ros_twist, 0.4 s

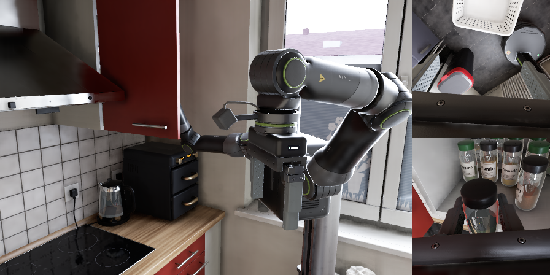R 611 -496 1572, 88 -41 -26, -42 -91 0, 41. L 396 563 1510, 0 0 -100, 0 -100 0, 110. Camera 617 997 1713, -24 -95 -19, -97 25 0

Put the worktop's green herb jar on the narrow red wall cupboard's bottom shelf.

right_twist: {linear: {x: 0.068, y: -0.036, z: 0.000}, angular: {x: 0.00, y: 0.00, z: 0.00}}
right_gripper: {position: 0.031}
left_twist: {linear: {x: -0.001, y: 0.000, z: 0.000}, angular: {x: 0.00, y: 0.00, z: 0.00}}
left_gripper: {position: 0.110}
